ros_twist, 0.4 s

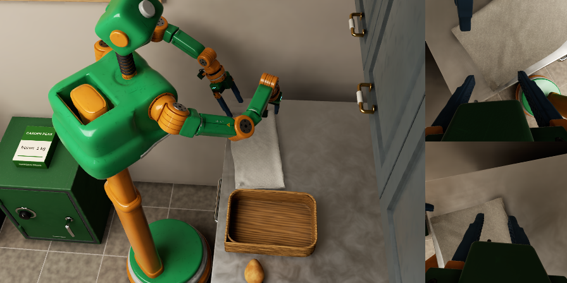R 493 -144 62, 26 20 -95, 49 -87 -5, 40. L 406 -48 58, 16 -43 -89, -94 -35 0, 72. Camera -345 -962 1394, 35 50 -79, 77 -63 -6

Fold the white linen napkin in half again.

right_twist: {linear: {x: 0.053, y: 0.034, z: -0.007}, angular: {x: -0.06, y: -0.02, z: 0.01}}
right_gripper: {position: 0.040}
left_twist: {linear: {x: -0.001, y: 0.001, z: -0.001}, angular: {x: -0.01, y: 0.00, z: -0.03}}
left_gripper: {position: 0.072}
